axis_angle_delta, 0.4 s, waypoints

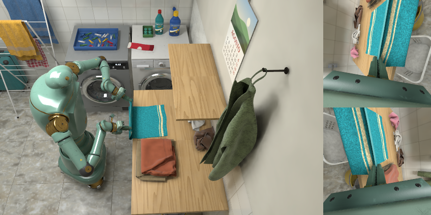R 489 -123 958, 80 25 -55, 56 4 83, 3. L 487 135 958, 79 -26 -55, -56 4 -83, 3. Base. Camera 615 -1070 2450, 6 60 -80, 100 -6 3

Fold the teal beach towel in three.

right position: 2.0 0.0 0.0; rotation: -0.01 1.00 0.00 15.8; gripper: 0.0
left position: 2.2 0.0 0.1; rotation: 0.03 1.00 0.00 15.9; gripper: 0.0
base: 0.0 0.0 0.0
